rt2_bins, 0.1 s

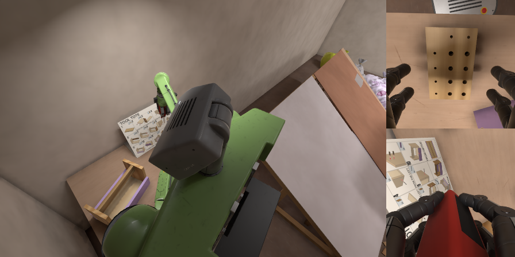R 570 -411 370, 12 -5 -99, -87 48 -13, 17, tips 23 -15 144, 18 18 146, -18 15 145, -18 -17 145. L 304 -145 100, 0 0 -100, 20 98 0, 108, tips 18 62 147, 18 -62 147, -18 -61 147, -18 61 147. Base. Camera -54 210 1158, 36 -57 -74, -82 -56 3

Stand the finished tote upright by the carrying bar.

0 128 128 128 128 128 128 250 128 128 128 128 128 128 128 128 128 128 128 128 128 128 128 128 128 128 37 128 128 128 128 128 128 128 128 128 128 128 128 128 128 128
